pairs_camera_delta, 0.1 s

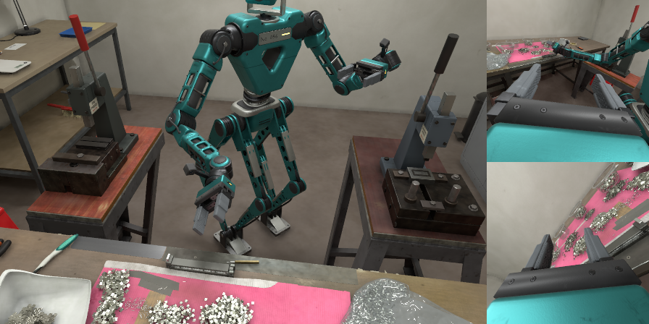R -81 140 830, -9 58 -81, -74 51 44, 58. L 366 -280 1184, -78 41 -47, -62 -41 67, 94. Camera 1464, 1 -82 -57

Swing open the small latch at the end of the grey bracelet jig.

R: position x=+3 y=+11 z=+4 rotation rx=+4.1 ry=+8.1 rz=+2.4 | L: position x=+0 y=+0 z=+0
